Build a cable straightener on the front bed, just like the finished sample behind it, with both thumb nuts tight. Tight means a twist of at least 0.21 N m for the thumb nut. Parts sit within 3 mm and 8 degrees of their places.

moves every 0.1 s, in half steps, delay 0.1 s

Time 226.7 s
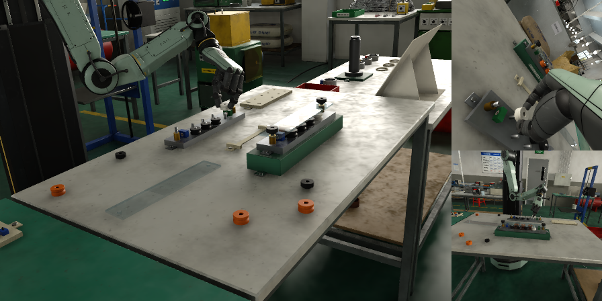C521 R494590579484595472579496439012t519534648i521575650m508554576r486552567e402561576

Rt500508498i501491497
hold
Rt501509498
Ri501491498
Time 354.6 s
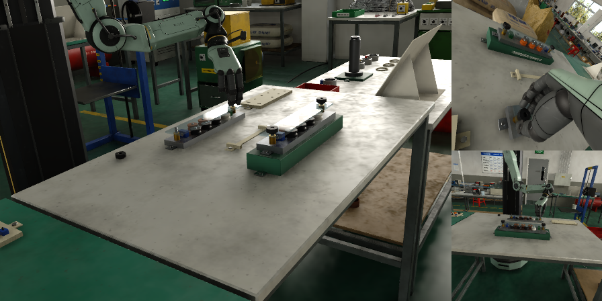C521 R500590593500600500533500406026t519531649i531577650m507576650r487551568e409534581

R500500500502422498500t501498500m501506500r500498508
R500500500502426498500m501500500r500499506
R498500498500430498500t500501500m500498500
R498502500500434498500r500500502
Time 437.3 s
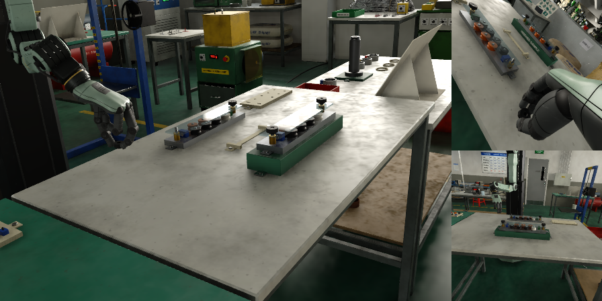C521 R425593521501600501598500482019t520536648i531574650m508574650r487551568e348540594

R511492505500484500500
R515488508500476500500
R519486510500468500500
R523484509500466500500
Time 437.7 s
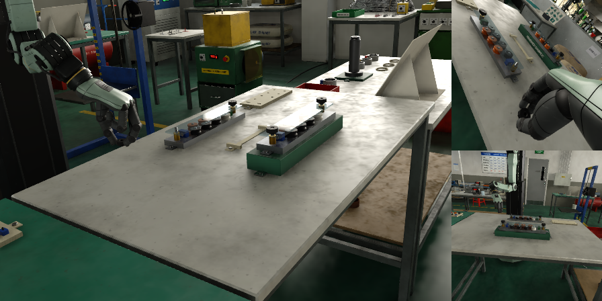C521 R427592523500600501600500494019t520536648i531574650m508574650r487551568e350540591

R523482511500466500500
R523482511502466500500
R521484510502468500500
R523488511500468500500
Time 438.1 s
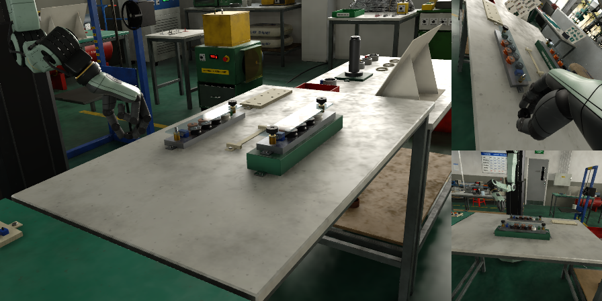C521 R432588525500600500598500521019t520536648i531574650m508574650r487551568e355540584

R526492513500466500500
R526494513502468500500
R526496513502468500500
R525498511500466500500
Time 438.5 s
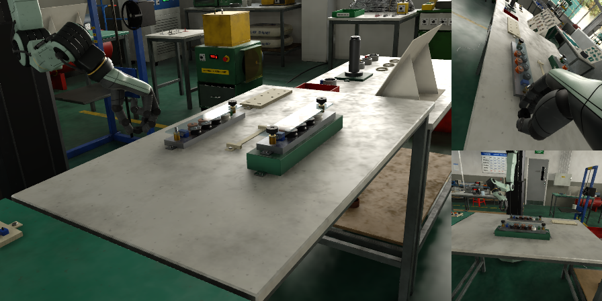C521 R438586528500600500589500545019t520536648i531574650m508574650r487551568e361539577

R527498511500466500500
R528498513502468500500
R526498515502468500500
R526496513500468500500
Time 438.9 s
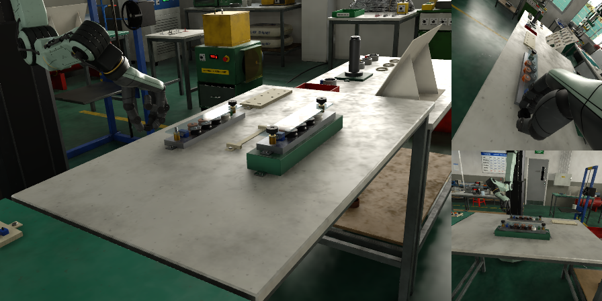C521 R443586531500600501575500566019t520536648i531574650m508574650r487551568e368537570

R528496513500466500500
R526498513500466500500
R526498513500468500500
R526496513500468500500
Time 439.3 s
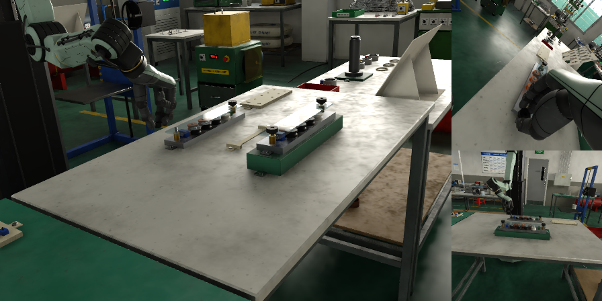C521 R449585534500600500555500584019t520536648i531574650m508574650r487551568e376534565

R526496513500466500500
R526498513500466500500
R525500511502468500500
R523502511502470500500
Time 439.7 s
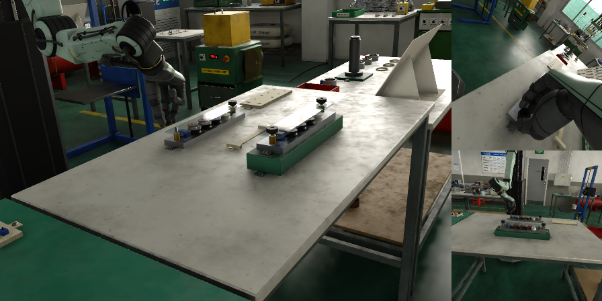C521 R455585537500600500531500595019t520536648i531574650m508574650r487551568e385530561

R519502510500474500500
R513502507500480500500
R509502505500486500500
hold
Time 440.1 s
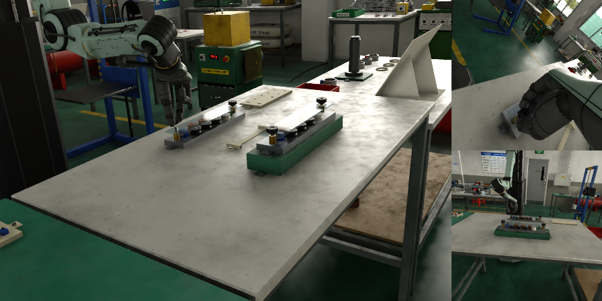C521 R459585539499600501511500599019t520536648i531574650m508574650r487551568e392526558

hold
R500500500
hold
hold
R500504500
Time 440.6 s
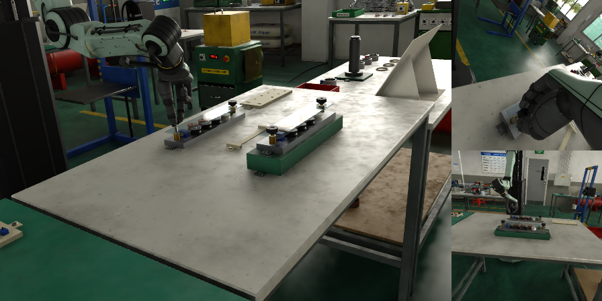C521 R460586539499600500509500600019t520536648i531574650m508574650r487551568e393525558

R500508500
R500508500
R500506500m500491496
R500506500
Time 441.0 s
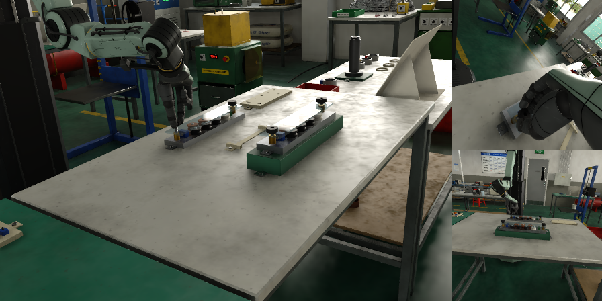C521 R460587539499600501509500600019t520536648i531574650m508574650r487551568e393525558

R500506500
R500504500
R498504500
R498506500
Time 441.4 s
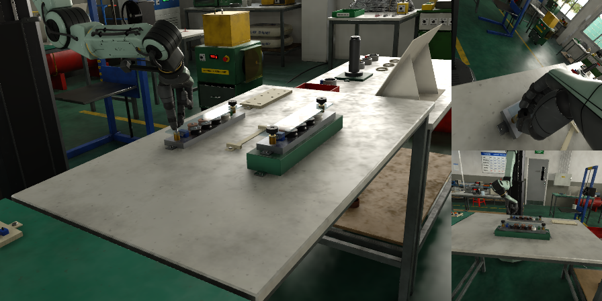C521 R460588539499600500509500600019t520536648i531574650m508574649r487551568e393525558

hold
hold
R502500500
hold
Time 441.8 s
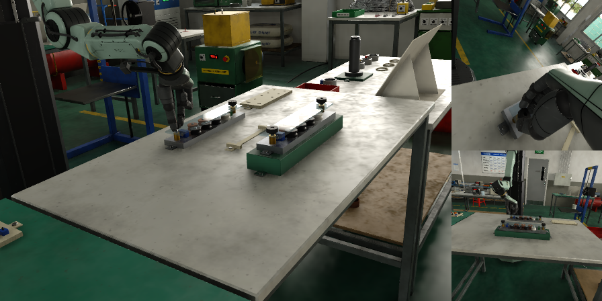C521 R459589539499600500509500600019t520536648i531574650m508574649r487551568e393525558

R500500500
hold
R500502500
hold
R500504500
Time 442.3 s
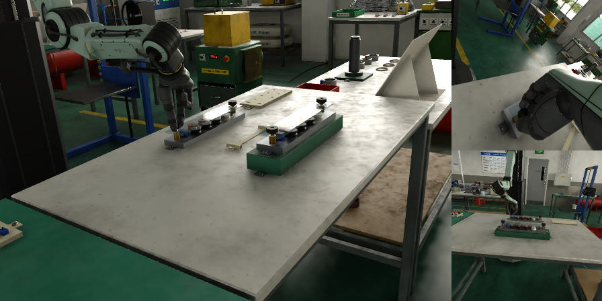C521 R459589539499600500509500600019t520536648i531574650m508574649r487551568e393525558

R500504500500502500500
R500502500500510500500
R500502500500522500500
R500502500500530500500
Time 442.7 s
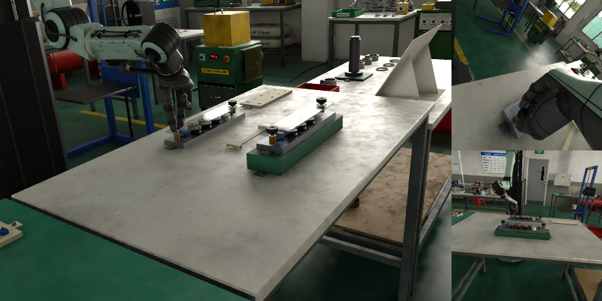C521 R459589539499600501512500599019t520536649i531574650m508574649r487551568e393526559

R500502500500534500500
R500502500500538500500
R500502500500538498500
R500502500500538498500
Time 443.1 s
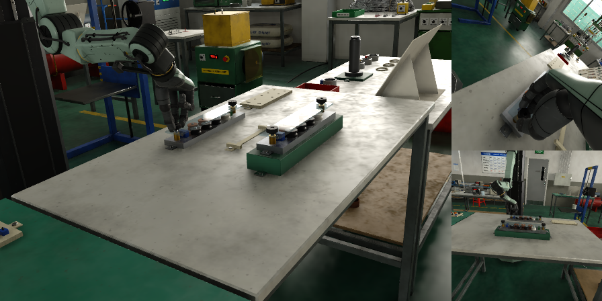C521 R459589540499600501537500593019t520536649i531574650m509574649r487551568e386529562

R500502500500538500500
R500502500500536500500
R502500500500536500500
R500500500500538500500
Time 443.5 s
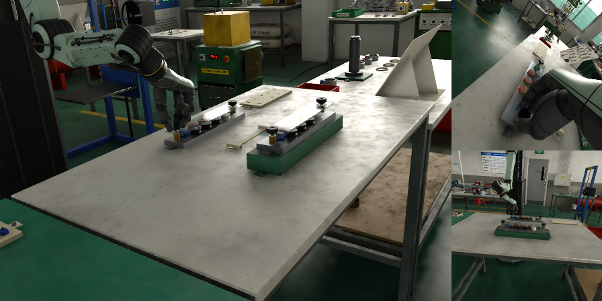C521 R460590540500600501561500579019t520536649i531574650m509574649r487551568e379533566

R500502500500538500500
R500502500500536500500
R500500500498536498500
R500502500498536498500
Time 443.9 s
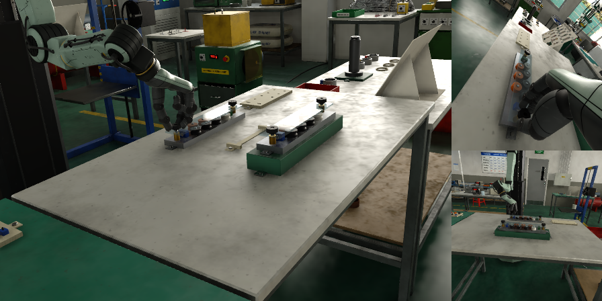C521 R460589540500600501581500558019t520536649i531574650m509574649r487551568e372536572

R500502500500536500500
R500500500500536500500
R500502500500536500500
R500502500500538500500
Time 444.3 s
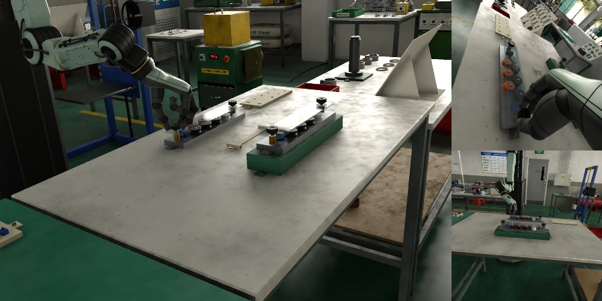C521 R460589540500600501594500533019t520536649i531574650m509574649r487551568e366538578

R500502500500538500500
R500502500500536498500
R500502500498536500500
R500502500498536500500
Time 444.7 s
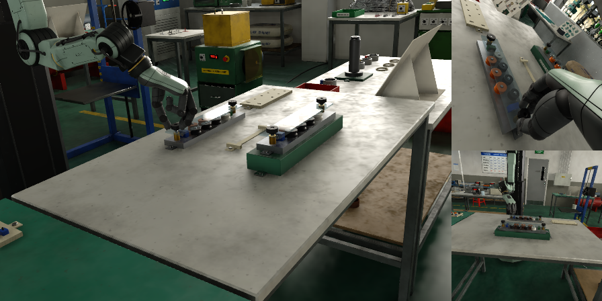C521 R460590540501600501600499505019t520536649i531573650m509574649r487551568e360539583

R502502500500536500500
R500502500500536500500
R500500498500536500500
R502500498500536500500
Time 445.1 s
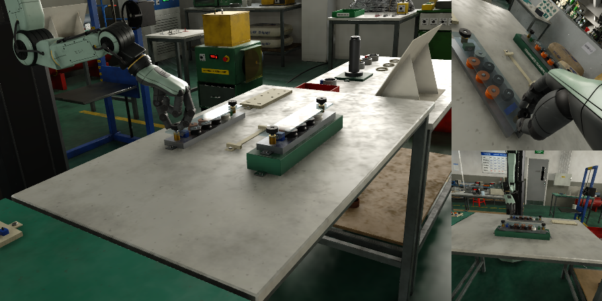C521 R460590539501600501597500476018t520536649i531573650m509574649r487551568e356540586

R502502500500536500500
R500502500498536500500
R500500500498536500500
R500502500500536500500
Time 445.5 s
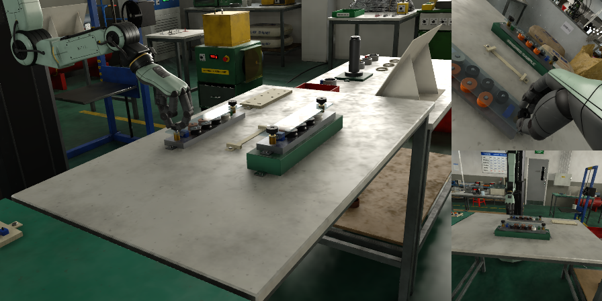C521 R461590539501600501587500450018t520536649i531573650m509574649r487551568e354540588

R500502498500536500500
R500500498500536500500
R500500498500536500500
R500502498500538500500
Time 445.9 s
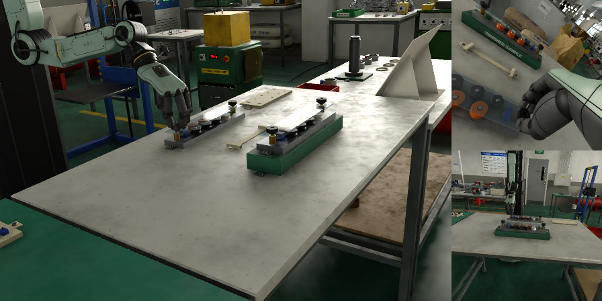C521 R461590539501600500569499428018t520536649i531573650m509574649r487551568e355540588

R500502498500538500500
R500502498500536502500
R500502498500536502500
R500502500500536502500
